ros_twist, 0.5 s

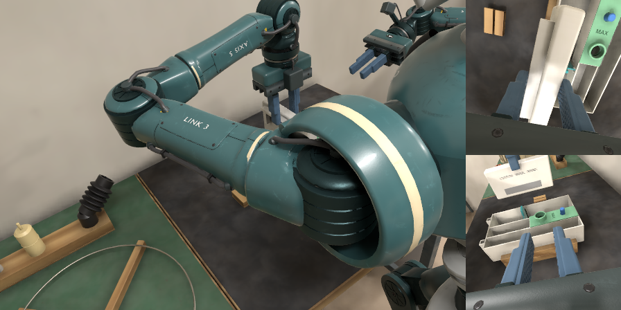R 439 -210 180, 0 95 -31, 100 0 0, 25. L 390 51 197, 0 0 -100, 2 -100 0, 36. Base. Camera -167 436 640, 72 -32 -62, -51 -85 -15

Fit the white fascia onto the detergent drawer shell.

right_twist: {linear: {x: 0.000, y: 0.000, z: 0.000}, angular: {x: 0.00, y: 0.00, z: 0.00}}
right_gripper: {position: 0.025}
left_twist: {linear: {x: -0.068, y: -0.024, z: -0.003}, angular: {x: 0.01, y: 0.00, z: -0.66}}
left_gripper: {position: 0.000}
cmd_vel: {linear: {x: 0.000, y: 0.000}, angular: {z: 0.000}}
